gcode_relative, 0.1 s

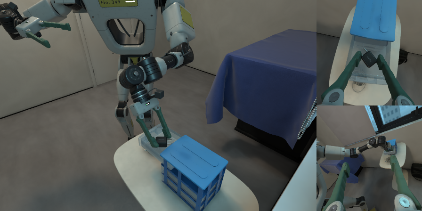R 479 -191 1170, 22 96 -20, 92 -27 -30, 124. L 766 261 857, 38 43 -82, 74 -67 0, 49. Camera 1249 304 1324, -83 -8 -55, -8 100 -3

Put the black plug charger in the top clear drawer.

T2 G91 G1 X0.0 Y0.0 Z0.0 A-0.2 B0.1 C0.0 S59.1
